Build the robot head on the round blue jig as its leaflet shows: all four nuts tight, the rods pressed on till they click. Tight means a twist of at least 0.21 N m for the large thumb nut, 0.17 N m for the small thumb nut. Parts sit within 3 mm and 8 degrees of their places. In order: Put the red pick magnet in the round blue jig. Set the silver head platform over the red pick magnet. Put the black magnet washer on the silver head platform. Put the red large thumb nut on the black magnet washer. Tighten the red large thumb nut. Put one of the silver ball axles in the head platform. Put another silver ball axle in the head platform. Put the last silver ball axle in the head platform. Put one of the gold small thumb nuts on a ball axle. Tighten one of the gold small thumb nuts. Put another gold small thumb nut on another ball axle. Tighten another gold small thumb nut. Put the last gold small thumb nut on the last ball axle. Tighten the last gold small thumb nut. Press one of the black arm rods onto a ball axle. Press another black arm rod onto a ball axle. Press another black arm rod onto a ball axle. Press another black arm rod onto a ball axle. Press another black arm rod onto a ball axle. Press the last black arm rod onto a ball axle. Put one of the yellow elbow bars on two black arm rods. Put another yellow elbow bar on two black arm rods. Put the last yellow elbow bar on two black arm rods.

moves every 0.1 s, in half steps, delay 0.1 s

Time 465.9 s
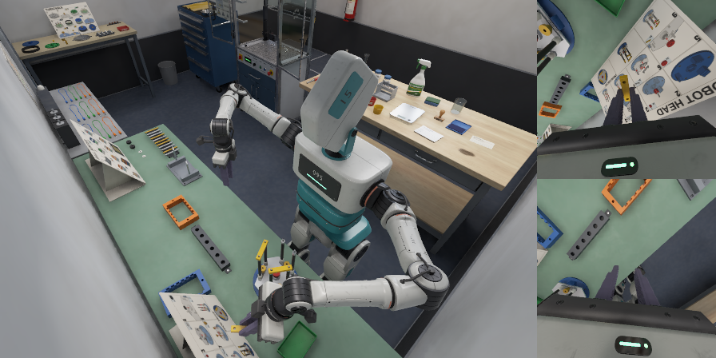C545 R457708453500600500523500597037e464651527 L481711318450587504491500400015e590657318

L549488617503546500500
L559488612503544500500
L566490610501542498500
L568490611501542498500
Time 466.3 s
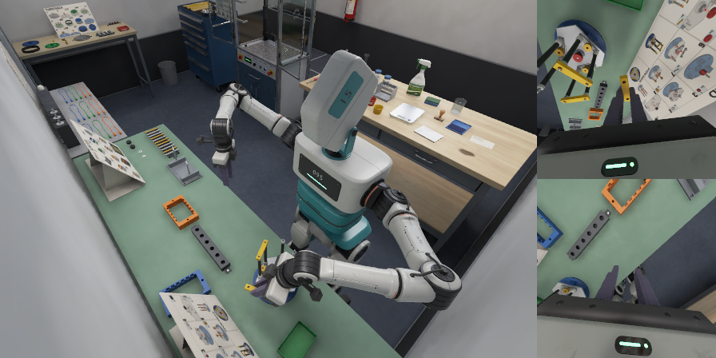C545 R457708452500600500523500597037e464651527 L492708343454586520459499409015e598657317

L568490611501540498500e522498501
L567492605501536498500e518492503
L563496600501532498500e513492502
L555502587501526498500
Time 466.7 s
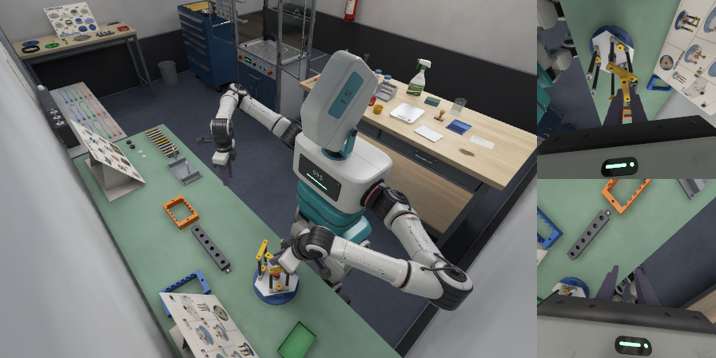C545 R457708453500600500523500597037e464651527 L506706367462587532434499425015e602656318

L546508573501520498500
L531514550503514500500
L518518530503508500500
L508512513501504498500
